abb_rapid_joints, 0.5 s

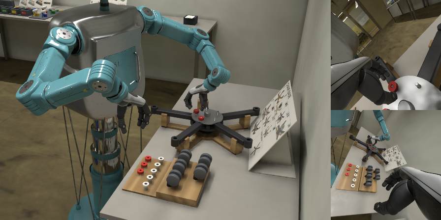R joints 61 57 -31 85 100 -96 -51, 473 -345 369, 0 0 -100, 26 97 0, 46, tips 15 16 125, 23 77 125, 6 77 126. L joints 57 53 -77 94 97 -99 -129, 321 304 129, -2 0 -100, 98 20 -2, 44, tips 15 -18 124, 24 -76 125, 7 -76 125. Torso joints 387. Base. Camera 1126 -1109 941, -51 73 -46, 81 58 2
T_ROB_R: MoveAbsJ [61.2,56.5,-31.1,85.2,99.5,-96.2,-51.4], vmax, fine, tool0;
T_ROB_R: g_MoveTo 46.1;
T_ROB_R: Set_thumb [15.3,16.1,124.6];
T_ROB_R: Set_index [23.3,77.2,125.5];
T_ROB_R: Set_middle [6.0,77.3,125.8];
T_ROB_L: MoveAbsJ [57.2,53.3,-76.9,93.5,96.8,-98.9,-129.1], vmax, fine, tool0;
T_ROB_L: g_MoveTo 43.8;
T_ROB_L: Set_thumb [15.2,-17.5,124.2];
T_ROB_L: Set_index [23.5,-76.2,125.4];
T_ROB_L: Set_middle [6.6,-76.4,125.3];
Set_torso [387.4];
Set_base [0.0,0.0,0.0];

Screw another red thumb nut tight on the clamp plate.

T_ROB_R: MoveAbsJ [61.1,56.6,-31.1,85.2,99.5,-96.2,-51.3], vmax, fine, tool0;
T_ROB_R: Set_thumb [15.4,16.2,124.6];
T_ROB_R: Set_index [23.2,77.3,125.4];
T_ROB_L: MoveAbsJ [45.1,66.9,-66.9,95.4,117.3,-72.9,-102.6], vmax, fine, tool0;
T_ROB_L: g_MoveTo 56.5;
T_ROB_L: Set_thumb [15.1,-9.7,124.3];
T_ROB_L: Set_index [23.6,-83.5,125.4];
T_ROB_L: Set_middle [6.6,-83.8,125.3];
